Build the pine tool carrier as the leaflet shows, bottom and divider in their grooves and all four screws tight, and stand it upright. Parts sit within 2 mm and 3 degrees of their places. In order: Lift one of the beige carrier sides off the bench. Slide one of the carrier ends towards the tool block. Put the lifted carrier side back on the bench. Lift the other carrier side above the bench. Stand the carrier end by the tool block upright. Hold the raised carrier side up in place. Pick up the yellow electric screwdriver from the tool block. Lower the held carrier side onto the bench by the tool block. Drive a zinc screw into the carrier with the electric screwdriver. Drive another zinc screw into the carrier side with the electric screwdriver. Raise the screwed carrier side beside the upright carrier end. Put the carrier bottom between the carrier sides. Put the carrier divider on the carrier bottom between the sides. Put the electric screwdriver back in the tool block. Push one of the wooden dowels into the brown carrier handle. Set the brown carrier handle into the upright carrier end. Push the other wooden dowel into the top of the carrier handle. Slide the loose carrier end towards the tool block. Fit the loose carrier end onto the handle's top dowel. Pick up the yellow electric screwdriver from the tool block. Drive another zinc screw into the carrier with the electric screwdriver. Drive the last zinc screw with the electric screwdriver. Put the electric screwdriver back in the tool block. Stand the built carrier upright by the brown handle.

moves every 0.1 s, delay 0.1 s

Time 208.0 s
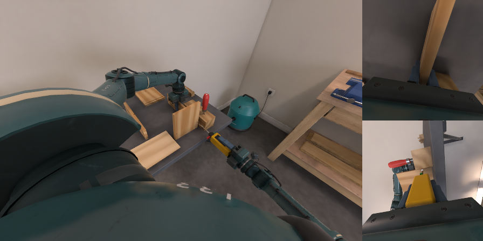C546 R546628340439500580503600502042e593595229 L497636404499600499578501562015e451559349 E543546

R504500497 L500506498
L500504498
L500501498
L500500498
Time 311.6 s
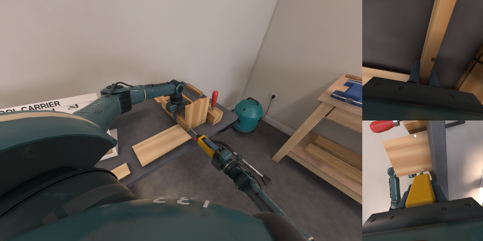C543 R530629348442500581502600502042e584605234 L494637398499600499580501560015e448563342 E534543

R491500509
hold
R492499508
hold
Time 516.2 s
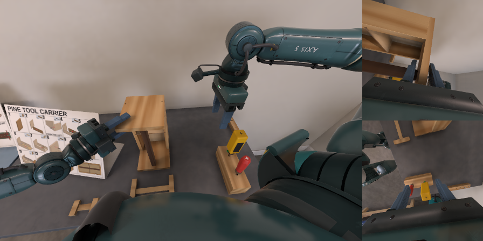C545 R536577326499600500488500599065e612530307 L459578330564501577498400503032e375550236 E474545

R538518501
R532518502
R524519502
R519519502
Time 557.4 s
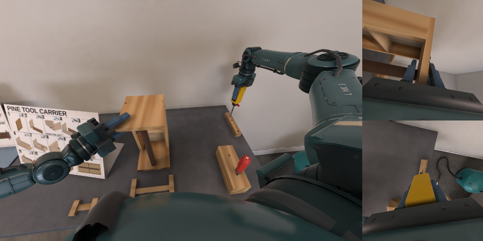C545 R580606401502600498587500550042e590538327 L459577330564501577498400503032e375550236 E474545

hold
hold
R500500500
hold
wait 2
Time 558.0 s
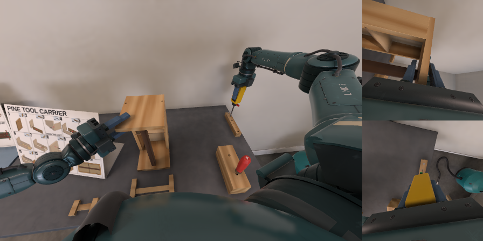C545 R580606401502600498587500550042e590538327 L459577330564501577498400503032e375550236 E474545

hold
hold
R500499500
hold
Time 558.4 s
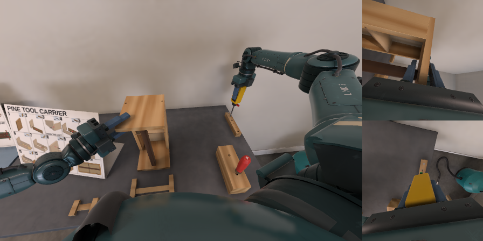C545 R580606401502600498587500550042e590538327 L459577330564501577498400503032e375550236 E474545

hold
hold
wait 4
R500498500
hold
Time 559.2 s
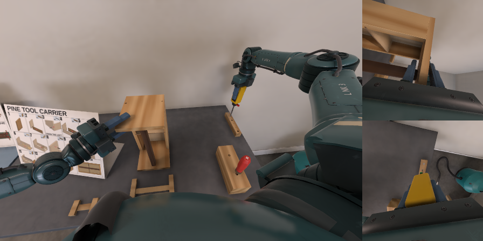C545 R580606401502600498587500550042e590538327 L459577330564501577498400503032e375550236 E474545

hold
hold
hold
hold
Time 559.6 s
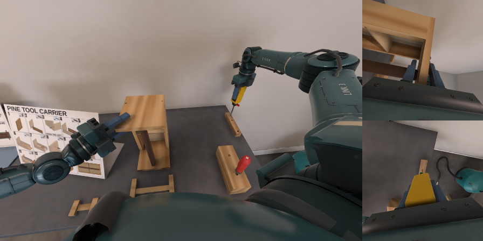C545 R580606401502600498587500550042e590538327 L459577330564501577498400503032e375550236 E474545

hold
hold
hold
hold
hold
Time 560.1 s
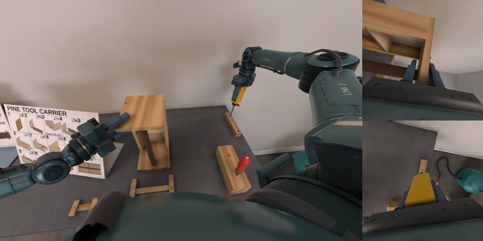C545 R580606401502600498587500550042e590538327 L459577330564501577498400503032e375550236 E474545

hold
R500498499
R500497499
R500496500
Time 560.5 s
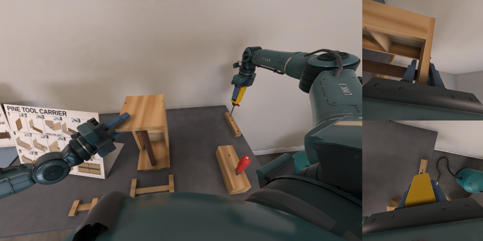C545 R580606401502600498587500550042e591538327 L459578330564502577498400503032e375550236 E474545

hold
R500497500
R500497500
R500496500
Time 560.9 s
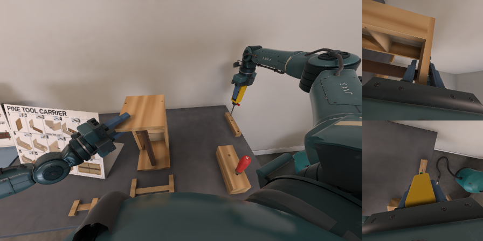C545 R580605401502600498587500550042e591537327 L459578330564501577498400503032e375550236 E474545

hold
R499497500
R500497499
R500496499
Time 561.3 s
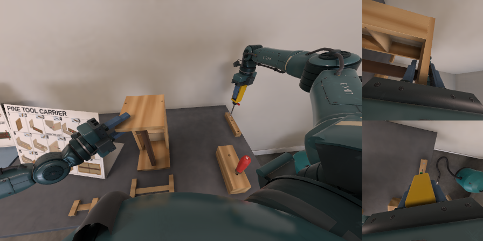C545 R580604401502600498587500550042e591537327 L459578330564502577498400503032e375550236 E474545

hold
R500497500
R500497500
R499496500
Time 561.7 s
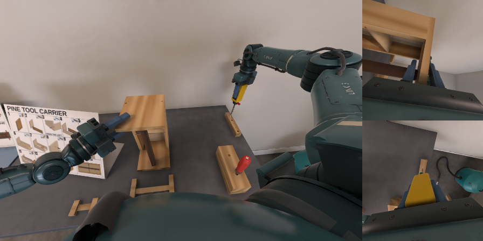C545 R580603401502600498587500550042e591537327 L459578330564502577498400503032e375550236 E474545

hold
R500497500
R500497500
R500497500
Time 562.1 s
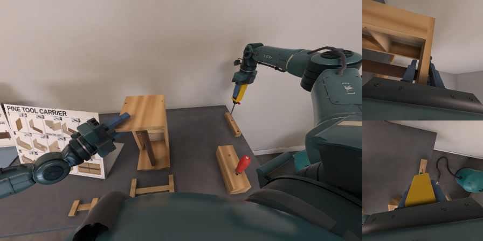C545 R580602401501600498587500550042e591536327 L459578330564502577498400503032e375550236 E474545

R500497500
R500497500
R500496500
hold
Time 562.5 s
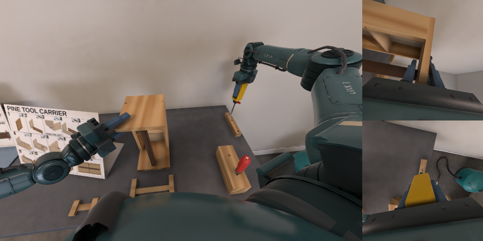C545 R580601401502600498587500550042e591536327 L459578330564502577498400503032e375550236 E474545

R500497499
hold
hold
hold
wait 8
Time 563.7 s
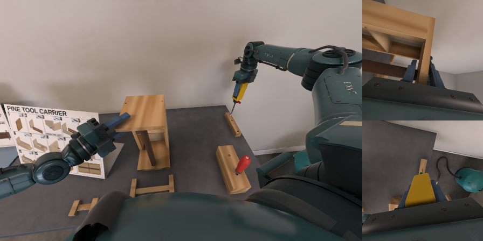C545 R580601401502600498587500550042e591536327 L459578330564502577498400503032e375550236 E474545

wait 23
R500497500
R500495500
R499492500
R499489500
R499484499
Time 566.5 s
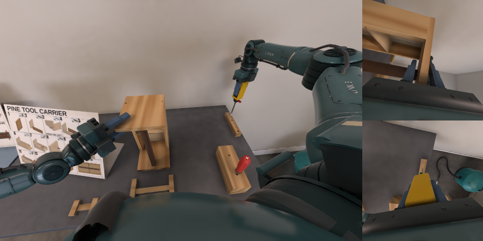C545 R580598401501600498587500550042e591535327 L459578330564501577498400503032e375550236 E474545

R499481498500499500500
R496479496500497500500
R493478494500495500500
R488476491500493500500
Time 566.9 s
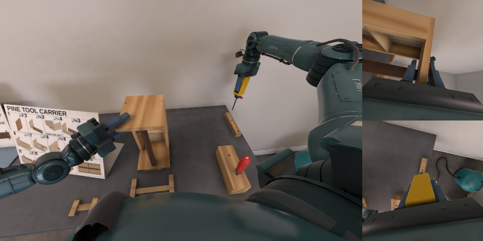C545 R578590400502600498585500553042e593532325 L459578330564501577498400503032e375550236 E474545

R484474487500491500500
R481470485500489500500
R481469484500487501500
R481468483500487501500
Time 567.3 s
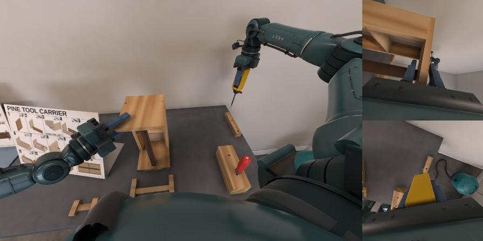C545 R571578394502600499575500566042e596528322 L459577330564501577498400503032e375550236 E474545

R480469483500487500500
R478469483500487500500
R478470485499487501500
R477471484499488501500
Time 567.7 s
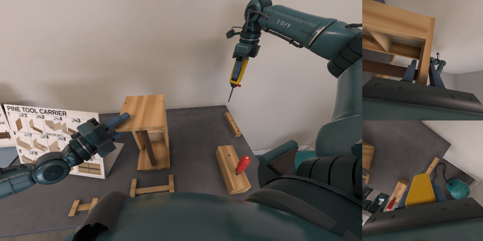C545 R562565387501600499561500579042e597525321 L459577330564501577498400503032e375550236 E474545

R474473482500488500500e496487499
R473474483500489500500
R474474483500490500500
R473474483500490500500
